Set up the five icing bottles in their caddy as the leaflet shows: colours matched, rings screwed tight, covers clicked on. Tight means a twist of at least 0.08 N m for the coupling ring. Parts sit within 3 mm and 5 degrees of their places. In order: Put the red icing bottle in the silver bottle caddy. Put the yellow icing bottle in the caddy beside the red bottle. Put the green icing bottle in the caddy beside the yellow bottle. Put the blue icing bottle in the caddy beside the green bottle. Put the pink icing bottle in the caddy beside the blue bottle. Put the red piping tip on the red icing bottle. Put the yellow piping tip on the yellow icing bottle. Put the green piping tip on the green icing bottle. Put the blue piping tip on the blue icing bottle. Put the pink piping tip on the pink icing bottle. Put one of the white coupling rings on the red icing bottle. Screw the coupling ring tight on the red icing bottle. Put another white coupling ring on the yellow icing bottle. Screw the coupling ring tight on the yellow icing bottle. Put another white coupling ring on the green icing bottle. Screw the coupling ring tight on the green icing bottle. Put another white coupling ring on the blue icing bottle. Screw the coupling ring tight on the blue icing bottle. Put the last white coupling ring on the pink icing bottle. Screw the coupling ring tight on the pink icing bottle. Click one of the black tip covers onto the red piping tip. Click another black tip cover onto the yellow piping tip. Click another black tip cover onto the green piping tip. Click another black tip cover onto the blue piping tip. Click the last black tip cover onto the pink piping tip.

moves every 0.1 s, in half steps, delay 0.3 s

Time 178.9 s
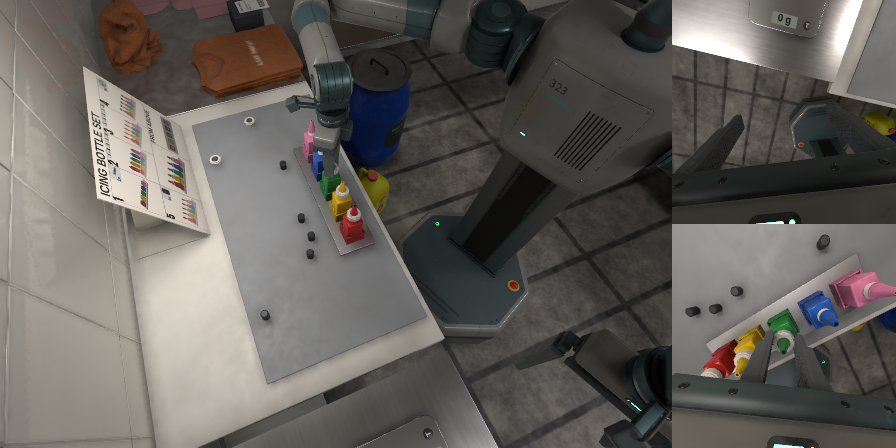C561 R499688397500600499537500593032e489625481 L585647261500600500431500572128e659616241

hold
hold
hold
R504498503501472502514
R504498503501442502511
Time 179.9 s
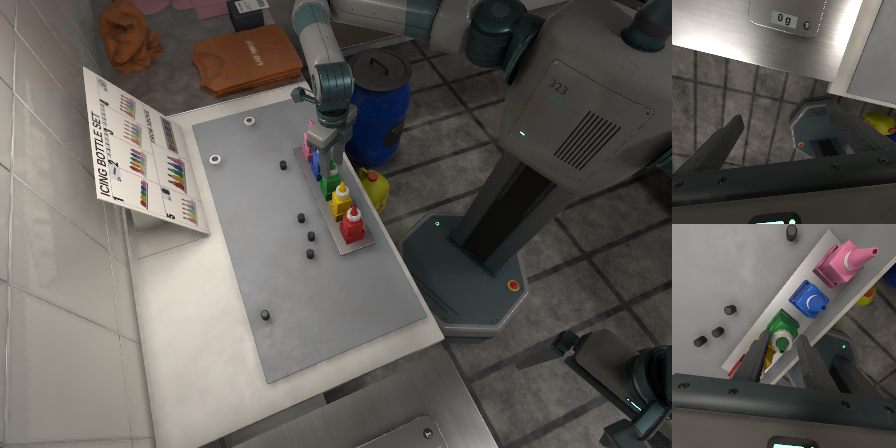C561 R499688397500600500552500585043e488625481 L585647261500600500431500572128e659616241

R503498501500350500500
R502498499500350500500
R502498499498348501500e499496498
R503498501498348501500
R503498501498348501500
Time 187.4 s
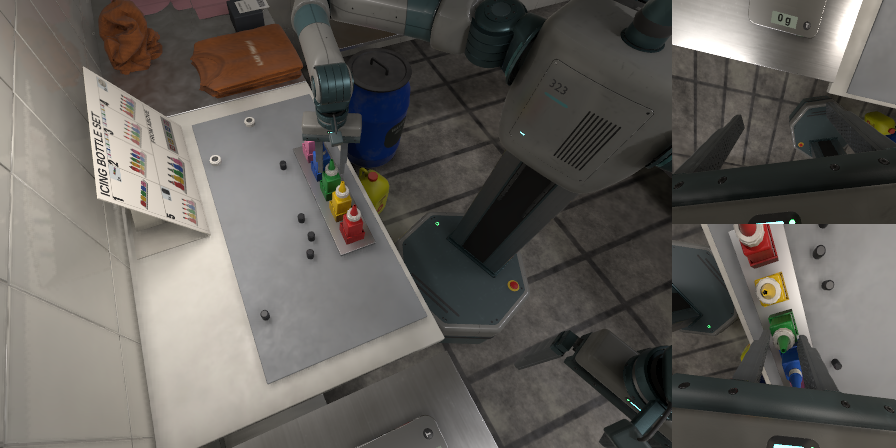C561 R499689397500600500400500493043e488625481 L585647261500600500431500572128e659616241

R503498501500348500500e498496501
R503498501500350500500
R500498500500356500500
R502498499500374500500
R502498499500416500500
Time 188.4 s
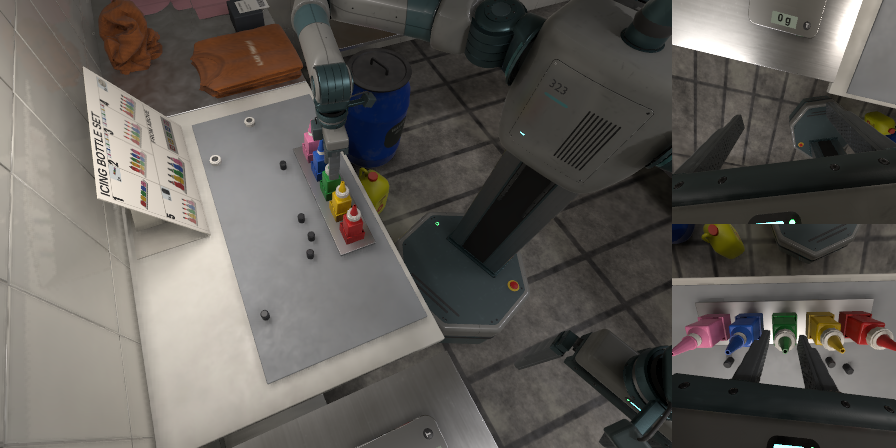C561 R499689397500600500523500403043e488625481 L585647261500600500431500572128e659616241

R503498501500522500500
R503498501500550500500
R501498502500578500500
R501498502500610500500e499498498
R501498502500630500500
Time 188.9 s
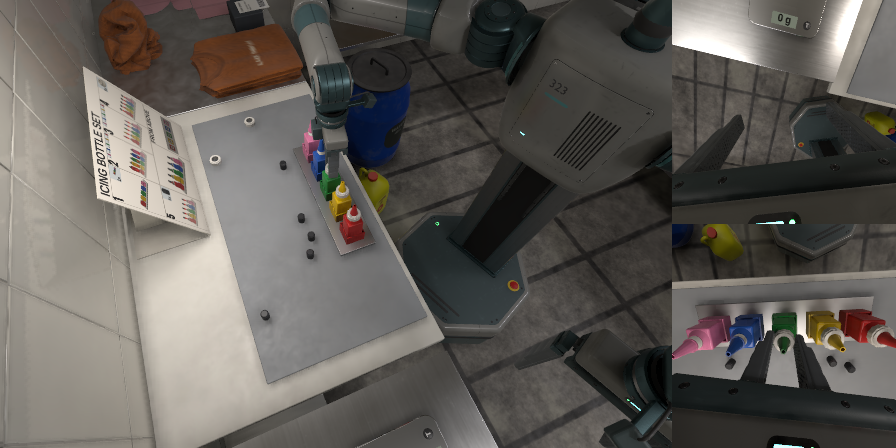C561 R499689397500600500517500401031e488625481 L585647261500600500431500572128e659616241

R503498501501644502500
R503500501501648502500
R503500501501650502500
R503500501500650500500e498500496
R500500500500652500500
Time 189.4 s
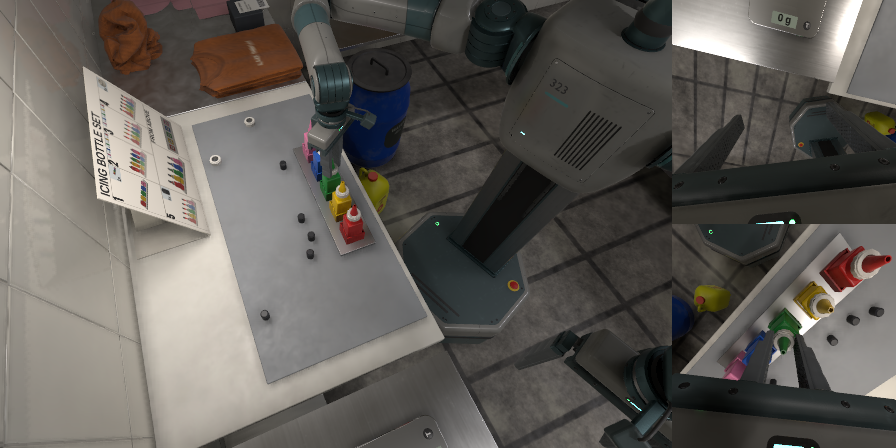C561 R499689397500600500440500420031e489624481 L585647261500600500431500572128e659616241

R500500500498652501500
R501500502498652501500
R501498502501650502500
R501498502500650500500e498496496
R501500502500650500500
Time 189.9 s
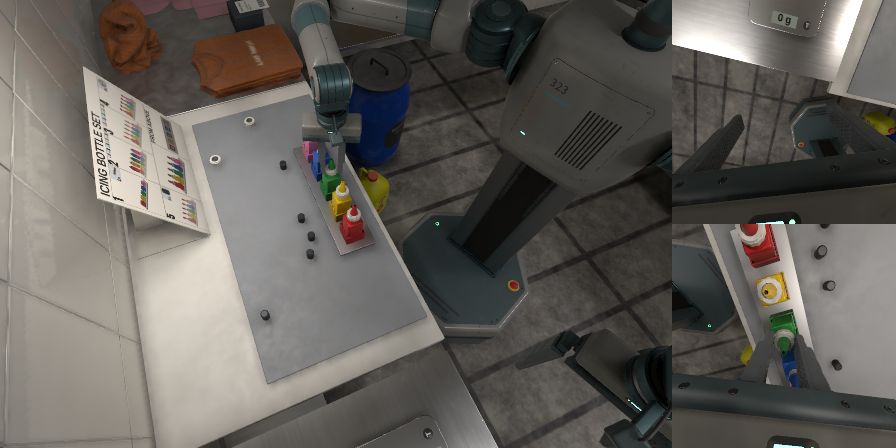C561 R499689397501600500401501513031e488625481 L585647261500600500431500572128e659616241

R501500502501646502500
R501498502501634502500
R501498502503622501500
R501498502502616499500
R501498502502606499500
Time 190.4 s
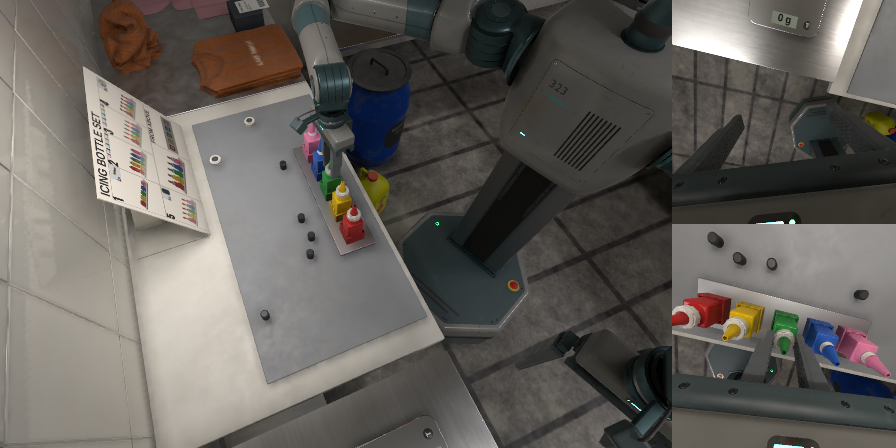C561 R499689397500600499462501592031e489625482 L585647261500600500431500572128e659616241

R502498504500594500500
R502500504501572502500
hold
R504500503502520499500
hold
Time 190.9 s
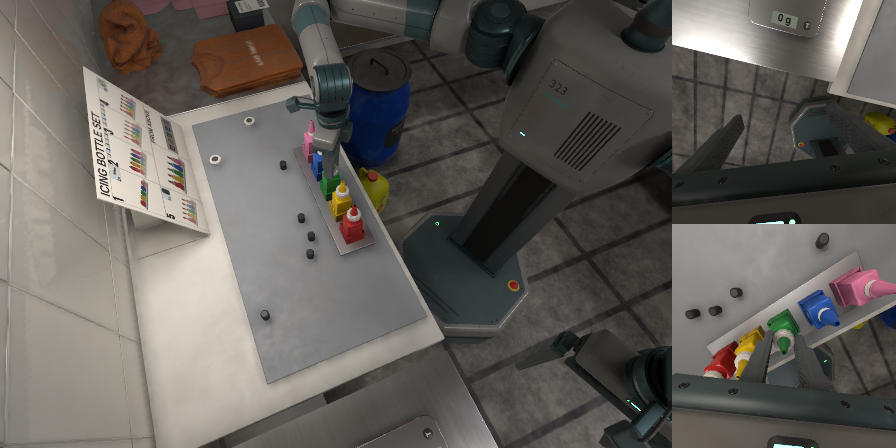C561 R499689396500600499535501594032e489626481 L585647260500600500431500572128e659616241

hold
hold
R504498503500500500519
hold
R503498501
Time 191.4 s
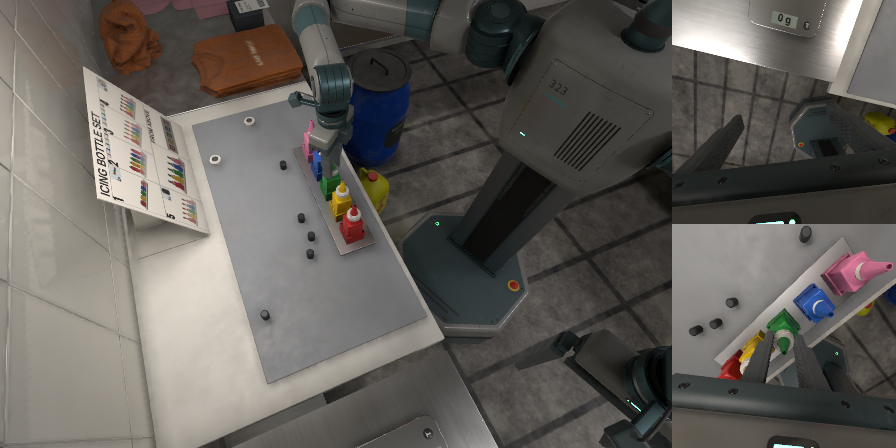C561 R499689397500600500547500588031e489626481 L585647261500600500431500572128e659616241

hold
R502488499
R501466502
R499438503500498500500e496476491
R495414504500496500500e496468495
R476412509500484500500
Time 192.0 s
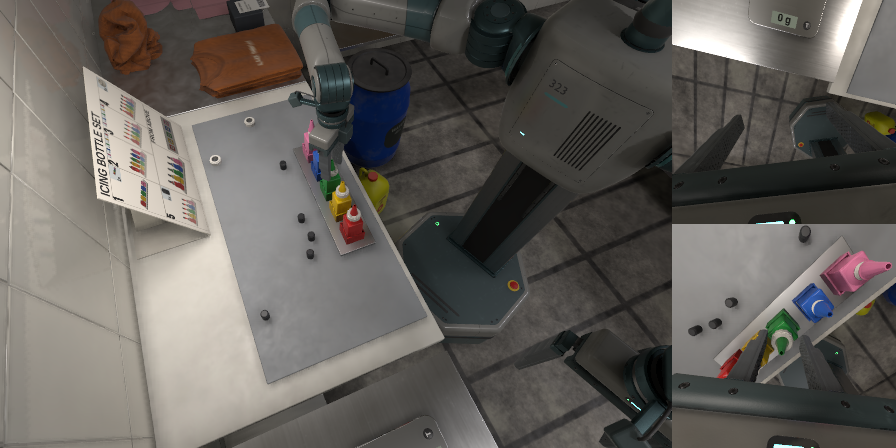C561 R499689397500600500547500588050e489626481 L585647261500600500431500572128e659616241

R439430520500460500500
R404458532501434502500
R385486539501414502500
R380504541501404502500
R383516538501398502500
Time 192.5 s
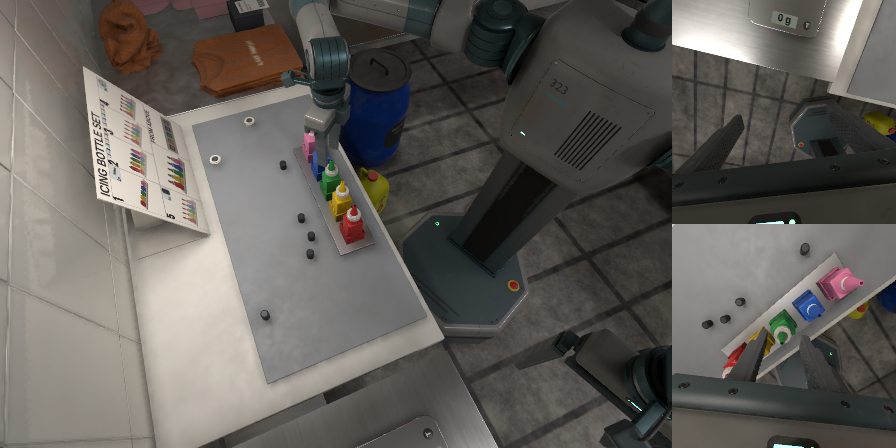C561 R495675398500600499540500592050e489620482 L585647261500600500431500572128e659616241

R385522537501396502500
R388528535499392503500
R391532536499392503500
R392534538499390503500
R391538536499390503500e491504486
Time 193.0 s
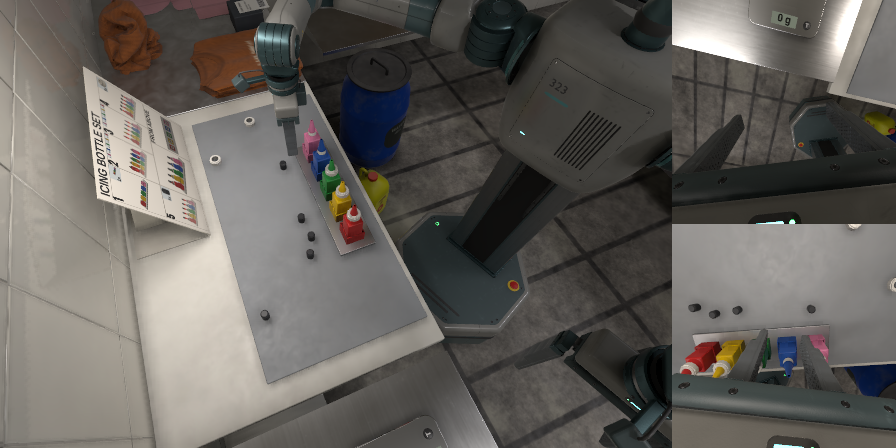C561 R471675405501600500476500597050e491620487 L585647261500600500431500572128e659616241

R391540536499390503500
R390544534500390504500
R388548535500392504500
R386554536500394504500
R383562538502398504500
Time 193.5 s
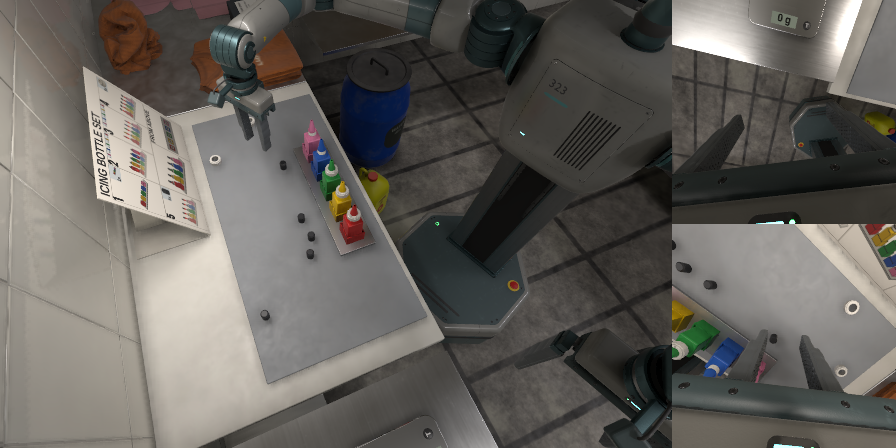C561 R449682412502600499415502553050e491622486 L585647261500600500431500572128e659616241

R379574539502404504500
R389578537502418504500
R414576529501442502500
R447560518502464504500
R476536509
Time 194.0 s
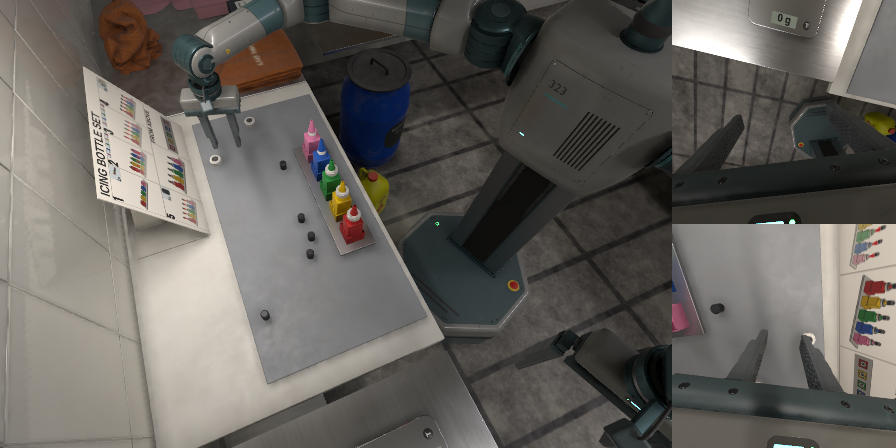C561 R425694420501600500402501482050e487625478 L585647261500600500431500572128e659616241

R493516503
hold
hold
hold
R502498499
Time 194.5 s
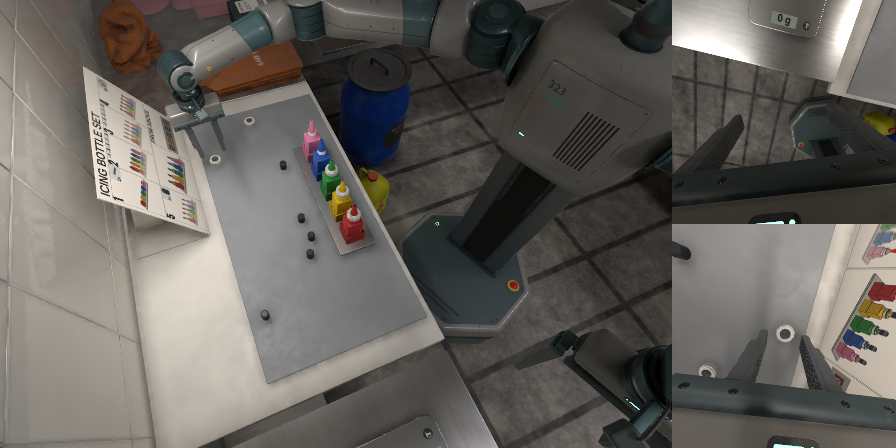C561 R413705423501600500410501456050e484630470 L585647261500600500431500572128e659616241

hold
hold
R504496498
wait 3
R501514497498500501500
R499530498
R499544498
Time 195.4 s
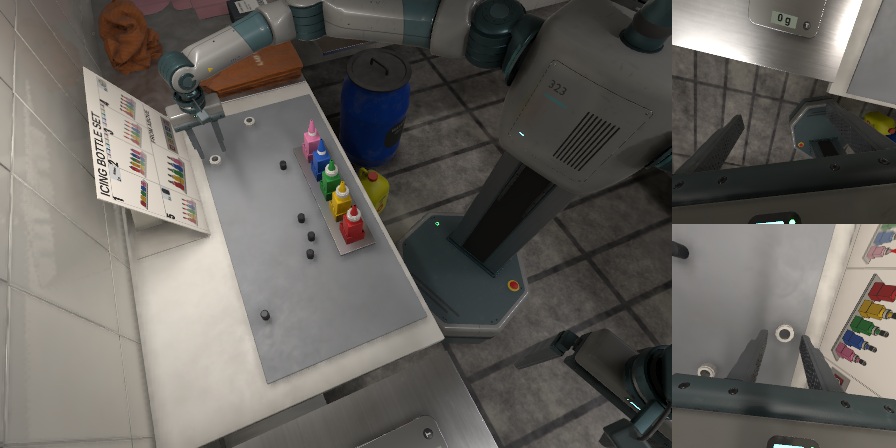C561 R413705423500600500410500456050e484630470 L585647261500600500431500572128e659616241

R502544499
R502538499
R504528498
R503518501500500500500
hold
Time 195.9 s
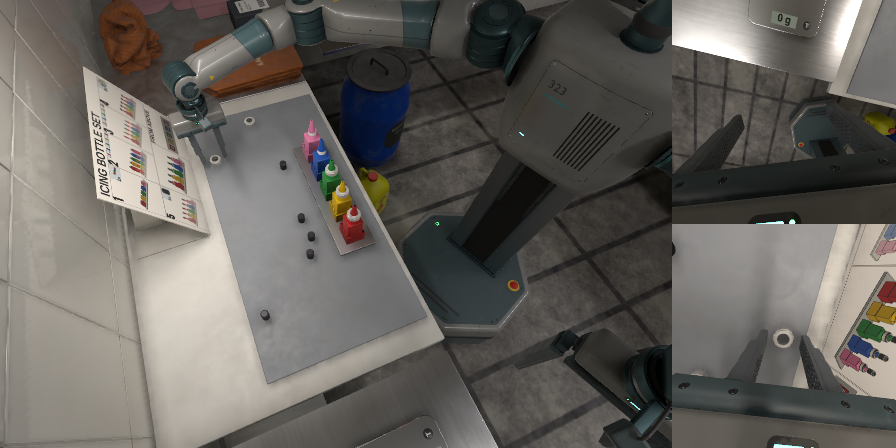C561 R413712423500600500410500456050e484632469 L585647261500600500431500572128e659616241

R503500501
hold
hold
hold
hold
R503496501
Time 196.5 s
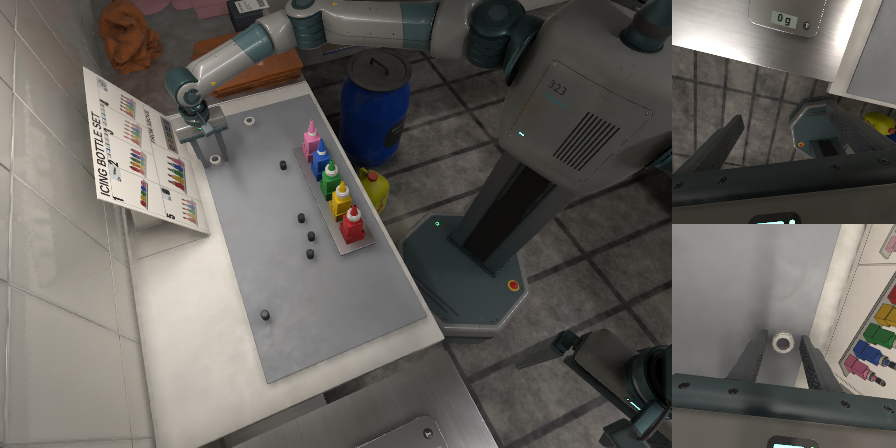C561 R413716423500600500410500456050e484634468 L585647261500600500431500572128e659616241

hold
hold
R503496501500500500477
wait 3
R506486499500498500500
R514470498500494500500
R534446497500484500500
R561428493500466500500
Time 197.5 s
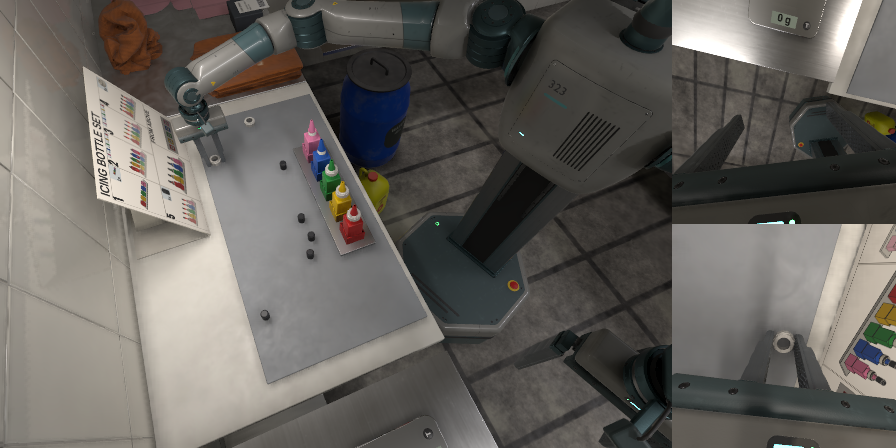C561 R413715423500600500410500456031e484634468 L585647261500600500431500572128e659616241

R590414489500444500500
R613410487500424500500
R627410484499408498500
R634414483501394497500
R638418484501384497500
